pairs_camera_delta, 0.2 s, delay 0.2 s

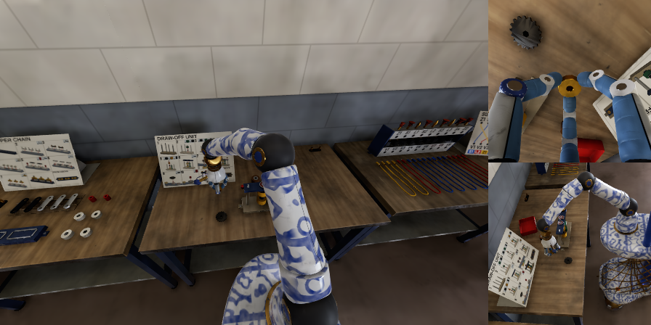R -127 129 803, 0 73 68, -15 -68 72, 24, tips 0 -19 146, 16 10 146, -19 11 146. Base. Camera 1622, 0 -73 -68

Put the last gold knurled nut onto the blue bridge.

position x=+28 y=-24 z=-28 rotation rx=-0.3 ry=-27.7 rz=-25.7 grip=-15 thumb thumb_x=+0 thumb_y=+9 thumb_z=-4 index index_x=-12 index_y=-7 index_z=-6 middle middle_x=+12 middle_y=-7 middle_z=-6 | base forward=+0 left=+0 turn_left=+0.0
